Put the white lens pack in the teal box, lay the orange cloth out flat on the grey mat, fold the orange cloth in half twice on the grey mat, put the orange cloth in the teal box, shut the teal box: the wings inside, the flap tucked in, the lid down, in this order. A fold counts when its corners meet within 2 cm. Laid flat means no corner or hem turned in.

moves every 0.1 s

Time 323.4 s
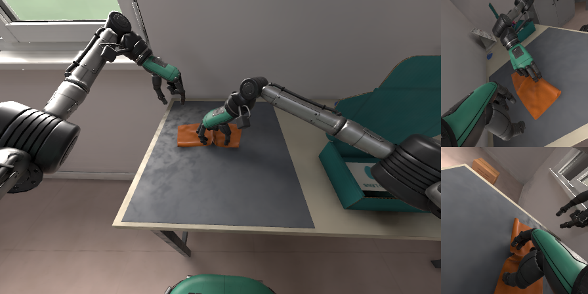C548 R494594341501600504401500516057t515510625i524582625m506583625r490540566l479539559e581553283 L459570367500600499400500504027t515482624i515424626m507457575r490460567l478462560e424543293 E503534

hold
Rt501495499i500507500m500506500
Rt501488499i500515500m500511500
Rt501480499i500522499m500517500
Rt500481499i500524497m500522499
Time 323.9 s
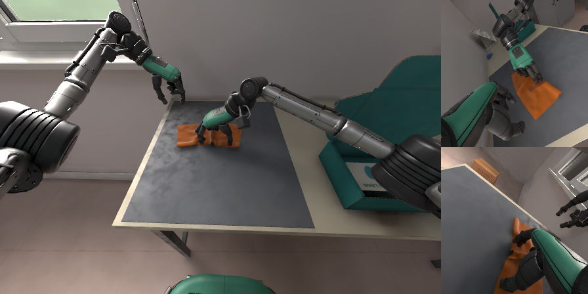C548 R494594341501600504401500516087t516495624i524599625m506595625r490540566l479539559e581553283 L458570367500600499400500504027t515482624i515424626m507457575r490460567l478462560e423543293 E503534

Ri500519495m500521499
Rt500496499i500508497m500517498
Ri500497501m500510499
Ri500497501
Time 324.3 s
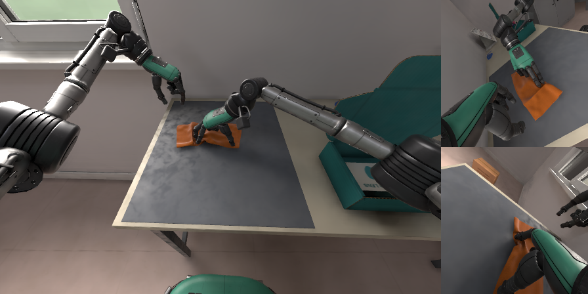C548 R494595341501600504401500516096t515487623i523607624m506615624r490540566l479539559e581553283 L459570367500600499400500504027t515482624i515424626m507457575r490460567l478462560e424543293 E503534

Ri500498501m500501500
R500501500m500497500
Ri501500500m500492501
R501502500m500492501
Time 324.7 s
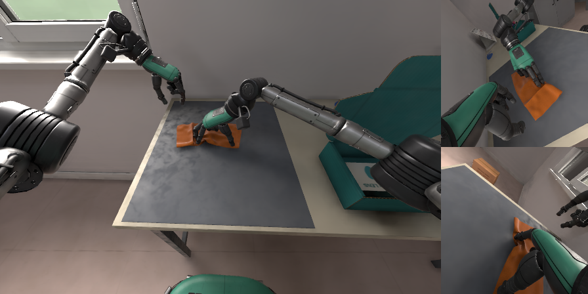C548 R494595341501600504401500516096t515488623i524606624m506611624r490540566l479539559e581553283 L458570367500600499400500504027t515482624i515424626m507457575r490460567l478462560e424543293 E503534

hold
Rm500495501
Rm500495501
Rt499500500m500494502
hold
Rt499501500i500499500m500494502
Rm500494502
R501502500i500499500
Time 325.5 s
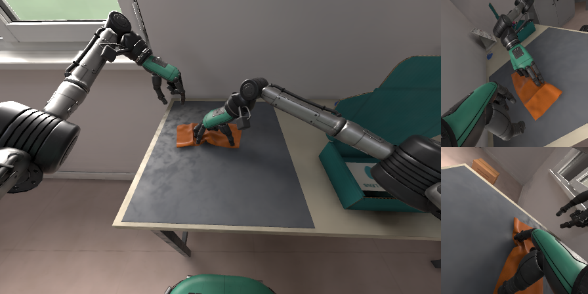C548 R494595341500600504401499516096t514488623i524605624m506608625r490540566l479539559e581553283 L459570367500600499400500504027t515482624i515424626m507457575r490460567l478462560e424543293 E503534

Rm500493501
Rt501499500i500501500m500493501
hold
R501501499m500494501
hold
R501502500
Rm501495501
hold
